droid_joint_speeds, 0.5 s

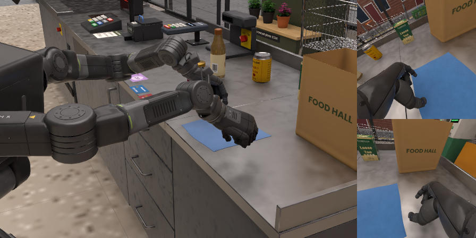R joints 97 -18 -87 43 -111 47 -112, 613 280 48, -8 49 -87, 99 17 1, 27, tips 15 18 125, 15 76 126, 6 44 74, -10 40 66, -22 39 60. L joints 26 71 -1 116 49 -87 73, 486 460 46, 19 -17 -97, -68 -73 0, 44, tips 15 -7 124, 16 -87 126, 6 -44 75, -10 -40 66, -21 -39 60. Torso joints 185. Camera 828 -712 568, -33 85 -42, 93 36 -2

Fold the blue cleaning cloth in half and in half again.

[0.00, 0.00, 0.00, 0.00, 0.00, 0.00, 0.00, 0.71, 0.000, 0.000, 0.000, 0.000, 0.000, 0.000, 0.000, 0.000, 0.000, 0.000, 0.000, 0.000, 0.000, 0.000, 0.000, -0.08, -0.02, 0.01, 0.01, -0.04, 0.04, 0.02, 0.54, 0.000, 0.000, 0.000, 0.000, 0.000, 0.000, 0.000, 0.000, 0.000, 0.000, 0.000, 0.000, 0.000, 0.000, 0.000, 0.000]
